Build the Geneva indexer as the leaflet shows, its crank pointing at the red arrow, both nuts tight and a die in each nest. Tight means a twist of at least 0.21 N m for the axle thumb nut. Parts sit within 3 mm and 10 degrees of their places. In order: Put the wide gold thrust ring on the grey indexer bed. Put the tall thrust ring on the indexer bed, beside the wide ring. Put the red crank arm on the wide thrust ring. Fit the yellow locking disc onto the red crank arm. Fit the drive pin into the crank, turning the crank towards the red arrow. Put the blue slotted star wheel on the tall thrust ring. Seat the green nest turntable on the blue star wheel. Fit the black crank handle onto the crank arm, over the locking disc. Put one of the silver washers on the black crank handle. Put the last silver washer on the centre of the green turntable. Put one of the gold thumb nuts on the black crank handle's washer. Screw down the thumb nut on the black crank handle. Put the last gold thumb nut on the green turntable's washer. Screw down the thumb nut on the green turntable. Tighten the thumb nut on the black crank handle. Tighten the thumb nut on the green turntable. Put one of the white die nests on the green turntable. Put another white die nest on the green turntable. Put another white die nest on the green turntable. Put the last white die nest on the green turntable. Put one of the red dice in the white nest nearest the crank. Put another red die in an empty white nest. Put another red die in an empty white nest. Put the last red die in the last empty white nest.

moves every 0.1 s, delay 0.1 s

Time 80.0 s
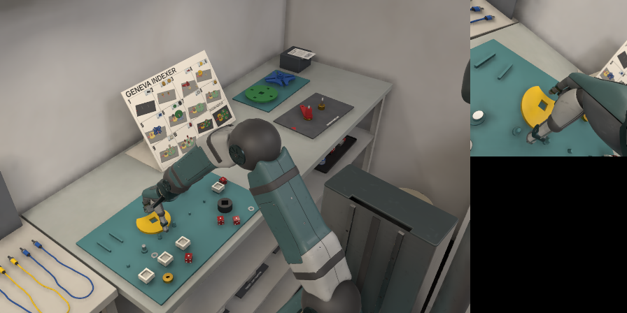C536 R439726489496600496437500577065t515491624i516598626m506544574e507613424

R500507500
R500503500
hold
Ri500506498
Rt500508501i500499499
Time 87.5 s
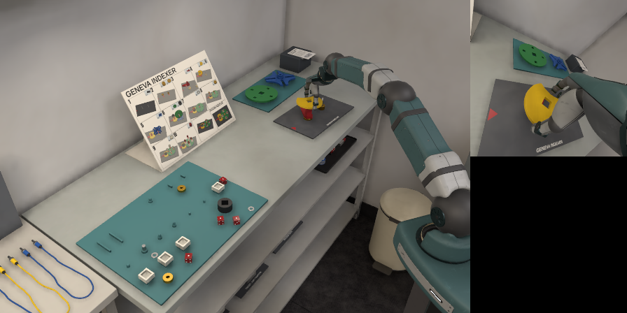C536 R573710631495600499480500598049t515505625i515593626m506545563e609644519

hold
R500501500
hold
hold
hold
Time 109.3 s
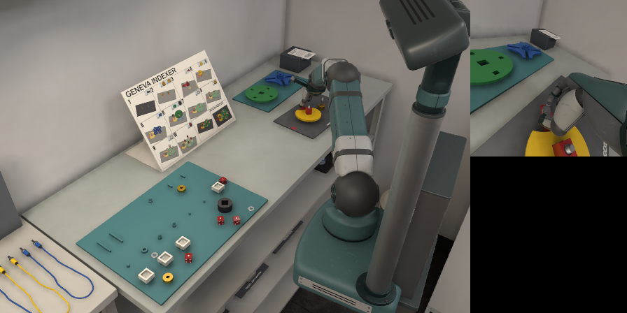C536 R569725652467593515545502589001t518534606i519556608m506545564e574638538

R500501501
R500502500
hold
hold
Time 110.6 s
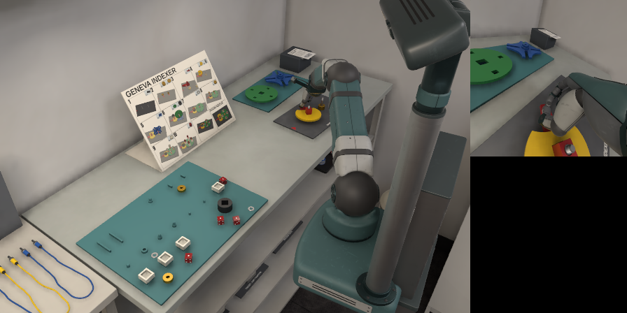C536 R569726652467593515546502589001t518534606i519556608m506545564e574638538

hold
R498499500
R499499499500499500500
hold
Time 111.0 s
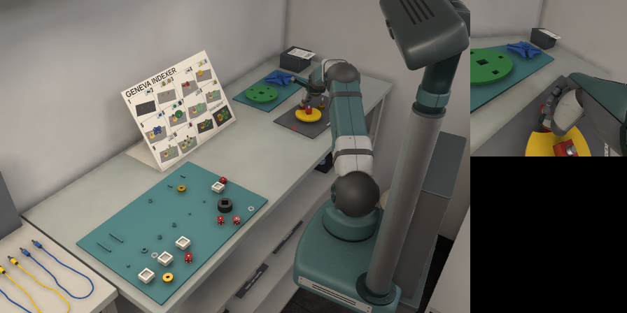C536 R569726652467593515545502589001t518534606i519556608m506545564e574639538

R500500498500500500500
R501500499
R502500499
R502501500
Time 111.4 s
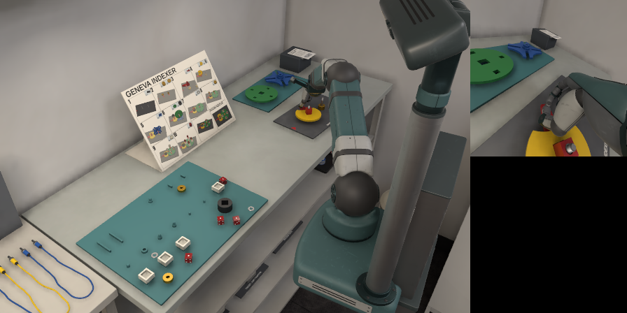C536 R569726652467593515545502589001t518534606i519556608m506545564e574638538

R501500501
R500500502
hold
R499500501
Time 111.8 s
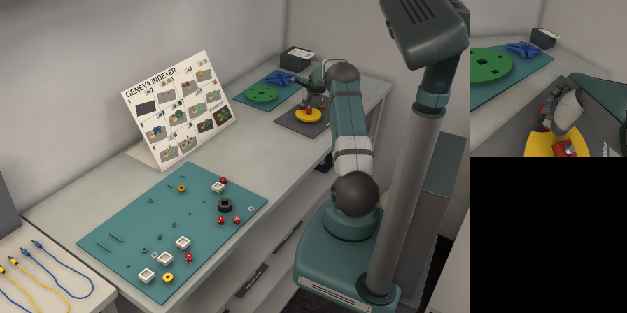C536 R569726652468593515545502589001t518534606i519556608m506545564e574638538

R498500501
R499501500
R500501498
hold
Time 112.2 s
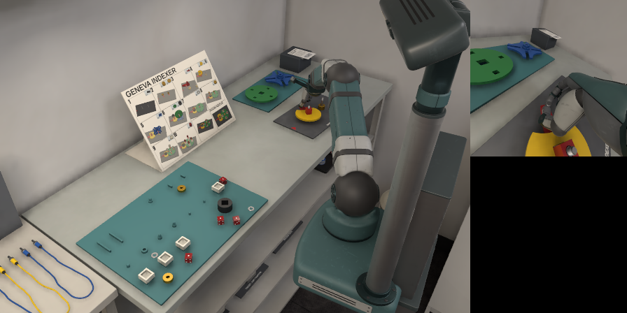C536 R569726652467593515545502589001t518534606i519556608m506545564e574639538

hold
hold
R500503500
R499504500
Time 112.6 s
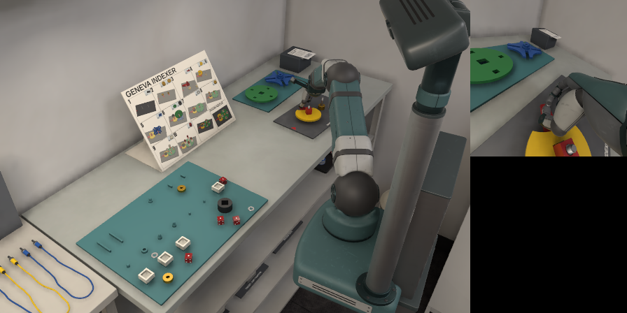C536 R569726652468593515545502589001t518534606i519556608m506545564e574638538

R494503498500499500500
R488500496500498500500
R486500493500498500500
R486500492500498500500
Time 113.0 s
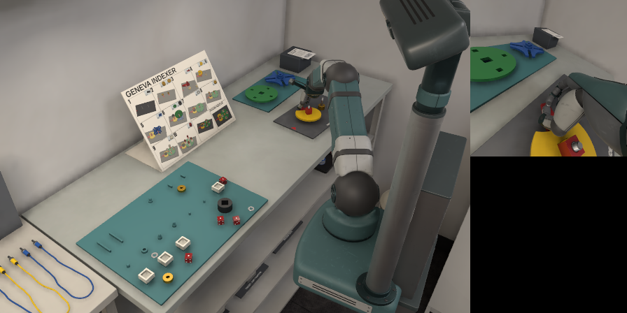C536 R566728651467593514544502590001t518534606i519556608m506545564e573638538

R486500491500498500500
R487500490500498500500
R488500489500498500500
R489500488500498500500
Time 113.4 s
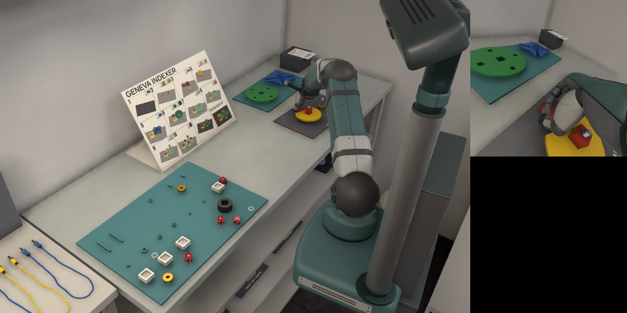C536 R561728647467593513541502591001t518534606i519556608m506545564e571635536

R490499487
R492500486500499500500
R493500485499499500500
R495500485499499500500
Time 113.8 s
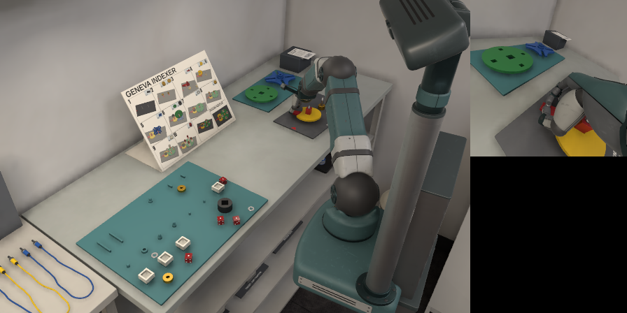C536 R557728642467593513539501592001t518534606i519556608m506545564e569631533

R496500485500499500500
R498500484
R499500484
R501500484
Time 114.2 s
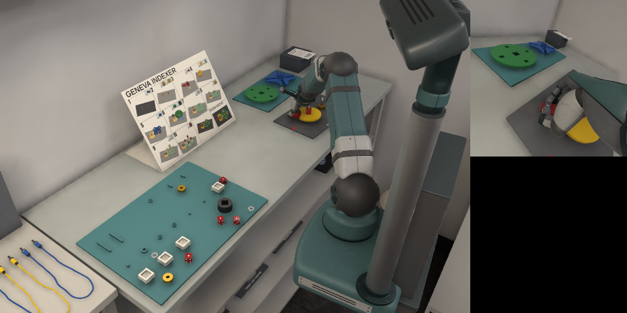C536 R555728636466593512538501592001t518534606i519556608m506545564e569627530

R502500484
R504500484
R506500485500501500500
R507500486
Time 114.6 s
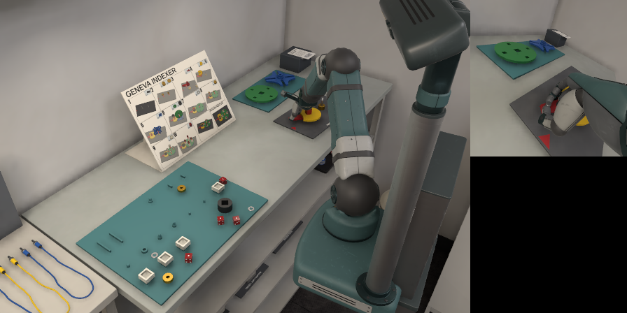C536 R556728629467593513538501592001t518534606i519556608m506545564e569623527

R507500488499501500500
R507500489499501500500
R507500492500501500500
R506500493500501500500
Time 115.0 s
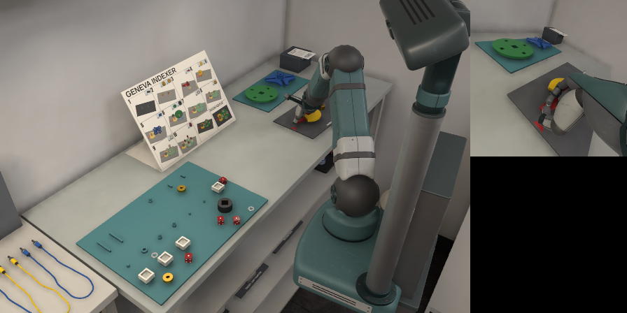C536 R559728623467593513540502592001t518534606i519556608m506545564e570620524

R504500496
hold
hold
hold
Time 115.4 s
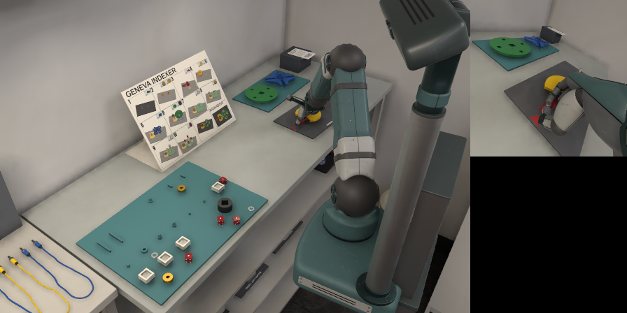C536 R561728622467593513541502591001t518534606i519556608m506545564e571619523

hold
R499500501
R497500502
hold
R499500501
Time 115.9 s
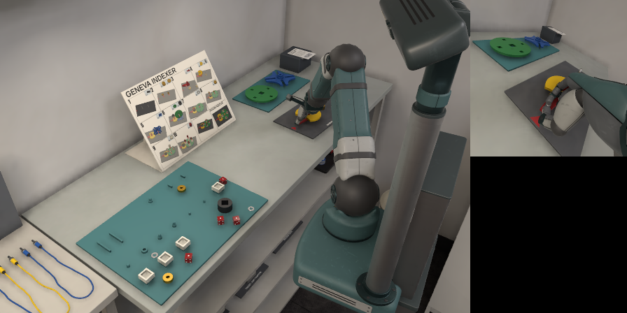C536 R560727622467593513541502591001t518534606i519556608m506545564e571619523

hold
hold
hold
R501500499
R502500497
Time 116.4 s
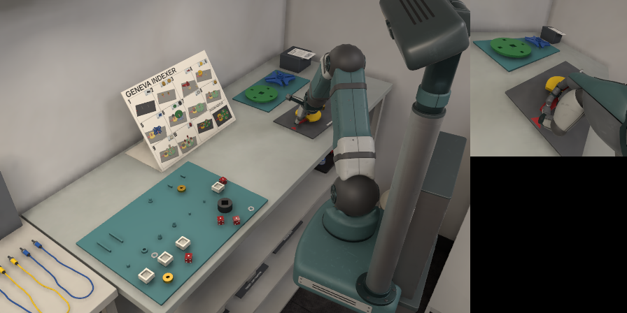C536 R560728622467593513541502591001t518534606i519556608m506545564e571619523

R502500498
R501500499
hold
hold
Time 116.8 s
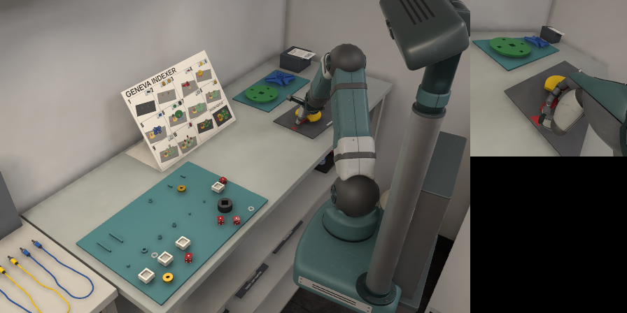C536 R561728622467593513541502591001t518534606i519556608m506545564e571619523

hold
Rt500501500i500498499
Rt501500500i500499500
Rt500498500i500502500
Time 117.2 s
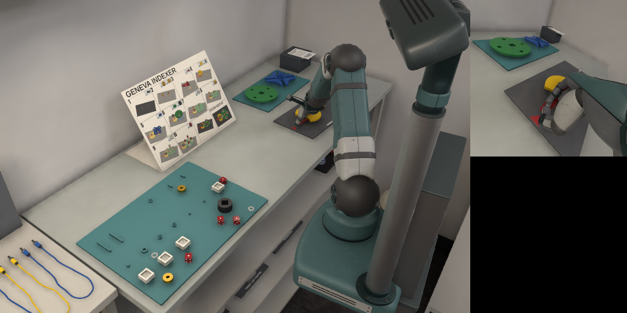C536 R561728622467593513541502591001t518534607i519556609m506545564e571619523

Rt500495501i500504500
Rt499494499i499510499m500499502
Rt499494499m500499505
Rt500499499i499505499m500500506
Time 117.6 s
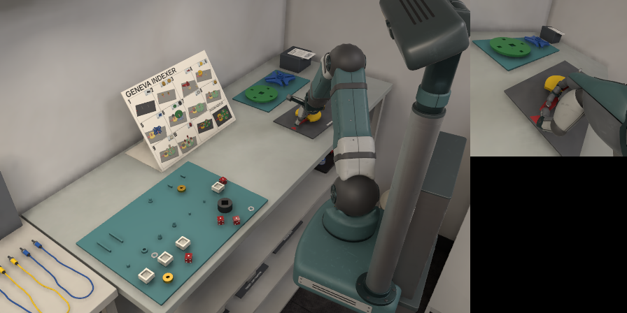C536 R561728622467593513541502591010t518528606i519563608m506544566e571619523

Rm500500506
Rt500502501m500500505
hold
hold
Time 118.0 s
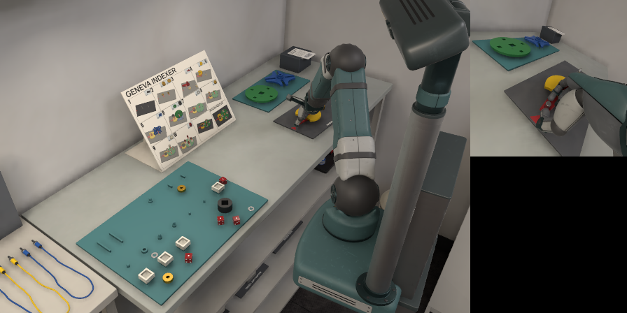C536 R561728622467593513541502591011t518528606i518565608m506543573e571619523

R500494500m500500501
R500486500
R500475500
R501468500
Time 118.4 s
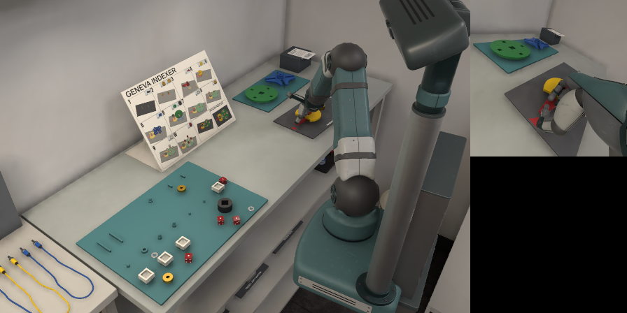C536 R561724622467593513541502591011t518529607i518565608m506543574e571617521

R503466499500501500500
R506469497
R510479495500502500500
R513489494500502500500
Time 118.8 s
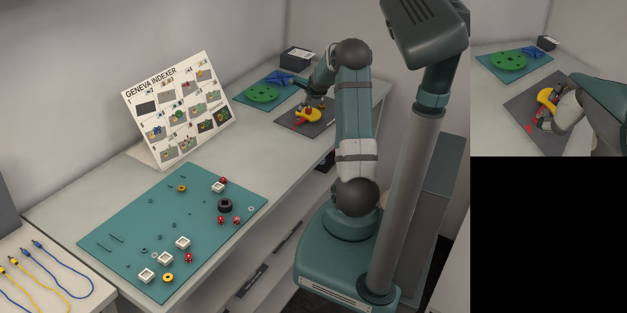C536 R562710621467593514542501591011t518529607i518565608m506543574e572612515

R511496495500502500500
R506498497
R503499499
hold
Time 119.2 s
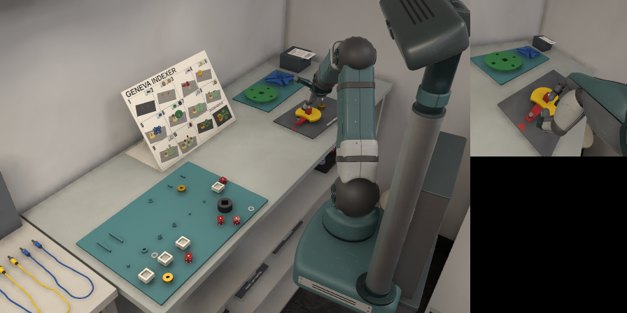C536 R566708619467593515544501590011t518529607i518565608m506543574e573610512

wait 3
Rt500499501i499501503
Rt501493508i498509511
Rt501481516i497524517
Rt501468516i499532513
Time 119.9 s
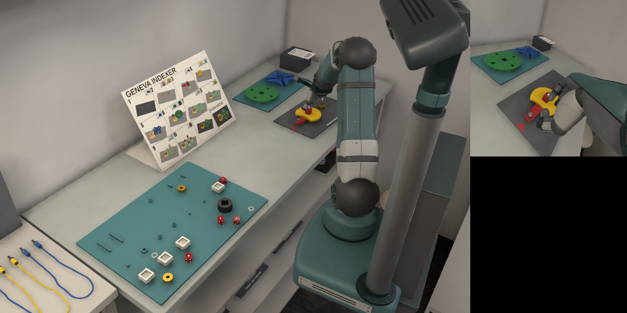C536 R566708619467593515544501590014t518527609i517568612m506543574e573609512

Rt500469508i500526505
Rt497478500
Rt496489498i500506498
Rt497495499
